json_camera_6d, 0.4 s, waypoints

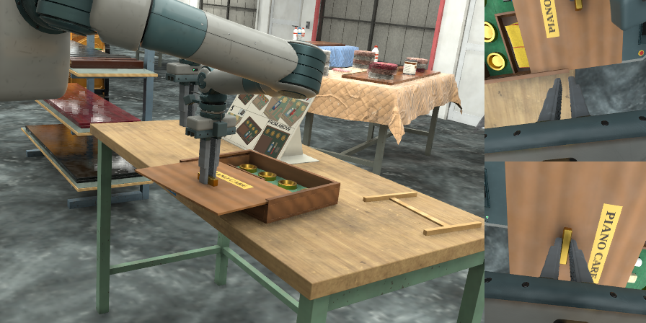R -91 44 1433, -9 96 28, 74 -13 66, 16. L -158 -114 1560, -8 96 28, -74 13 -66, 14. Base. Camera 526, 9 -96 -28
{"right": {"position": [-0.091, 0.044, 1.433], "rotation": [-0.662, -0.267, 0.700, 0.744, -0.126, 0.656], "gripper": 0.016}, "left": {"position": [-0.158, -0.114, 1.560], "rotation": [0.667, 0.261, -0.698, -0.740, 0.126, -0.660], "gripper": 0.014}, "base": [0.000, 0.000, 0.000]}

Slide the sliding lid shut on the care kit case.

{"right": {"position": [-0.082, 0.041, 1.441], "rotation": [-0.663, -0.266, 0.700, 0.744, -0.130, 0.655], "gripper": 0.000}, "left": {"position": [-0.158, -0.114, 1.560], "rotation": [0.667, 0.261, -0.698, -0.740, 0.126, -0.660], "gripper": 0.014}, "base": [0.000, 0.000, 0.000]}
